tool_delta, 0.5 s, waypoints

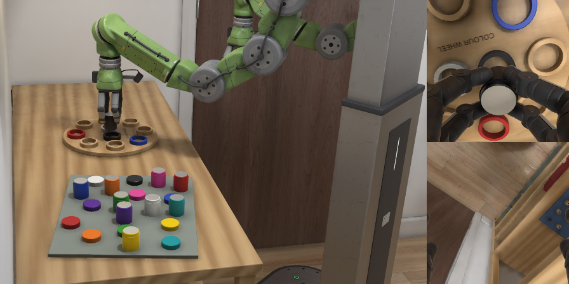R 118 662 2167, 0 100 0, -60 0 -80, 126, tips 18 -74 147, 18 74 147, -18 74 147, -18 -74 147. L -253 726 1874, 0 100 -1, -2 -1 -100, 8, tips 20 11 144, 18 -13 145, -18 -13 145, -18 14 145. Base. Camera 802, 2 39 92, 100 -5 0

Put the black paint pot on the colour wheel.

R500500500500500500500 L500499512501500500492t498483491i500527486m500527486r500472485 B500500500
